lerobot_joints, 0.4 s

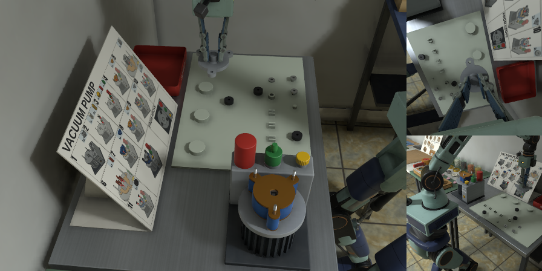R joints 36 34 7 83 -5 63 -107, 512 -286 195, 1 0 -100, 98 -18 1, 23. Torso joints 351. Base. Camera 602 641 873, -4 -68 -73, -100 9 -2
{"j1.pos": 35.7, "j2.pos": 34.4, "j3.pos": 7.4, "j4.pos": 82.8, "j5.pos": -4.6, "j6.pos": 62.7, "j7.pos": -107.1, "grip.pos": 17, "t1.pos": 351.0, "forward.pos": 0.0, "left.pos": 0.0, "turn_left.pos": 0.0}

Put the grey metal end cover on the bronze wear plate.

{"j1.pos": 32.5, "j2.pos": 25.4, "j3.pos": 8.7, "j4.pos": 87.3, "j5.pos": -3.9, "j6.pos": 67.6, "j7.pos": -102.8, "grip.pos": 0, "t1.pos": 351.1, "forward.pos": 0.1, "left.pos": 0.0, "turn_left.pos": 0.0}
